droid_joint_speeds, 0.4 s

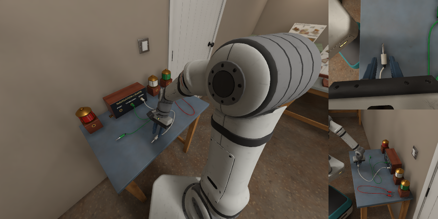R joints -26 10 126 23 58 -134, 338 220 44, -32 21 -92, 56 83 0, 29. Torso joints 380. Base. Camera 5 156 564, 71 5 -70, 7 -100 0

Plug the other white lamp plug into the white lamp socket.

[0.00, 0.11, 0.06, 0.06, -0.16, -0.08, 0.74, 0.000, 0.000, 0.000, 0.000]
